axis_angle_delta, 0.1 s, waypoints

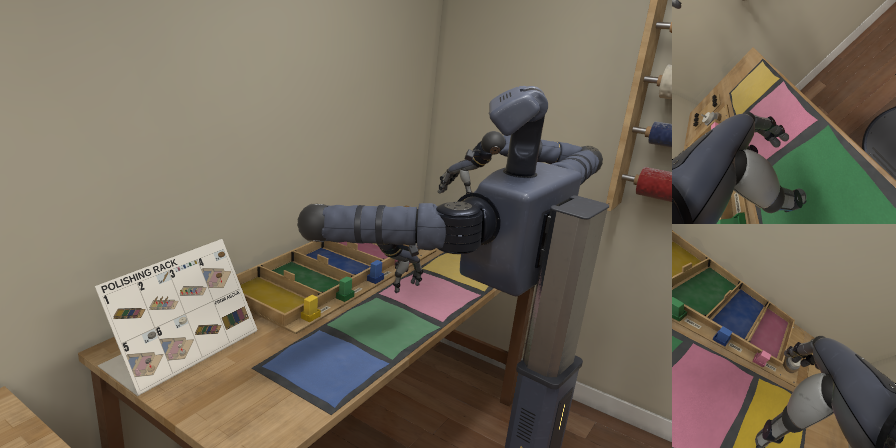R 420 -317 358, 0 0 -100, 100 0 0, 96, tips 15 -12 123, 21 106 124, 4 106 125, -13 107 122, -28 104 102. L 354 5 158, -1 0 -100, 6 100 0, 67, tips 15 -6 124, 24 -88 126, 6 -87 125, -10 -40 66, -21 -39 59. Base. Camera -603 1334 1009, 64 -67 -38, -71 -70 4

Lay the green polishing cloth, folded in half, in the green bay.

right position: 0.1 -0.2 -0.1; rotation: 0.92 0.21 -0.32 0.1; thumb: 0.0 0.0 0.0
left position: 0.1 -0.1 0.0; rotation: 0.46 -0.54 0.70 0.5; gripper: 6.6; thumb: 0.0 0.1 0.0; index: 0.0 0.0 0.0; middle: 0.0 0.0 0.0; ring: 0.0 0.0 0.0; little: 0.0 0.0 -0.1
base: -2.1 -0.1 3.9
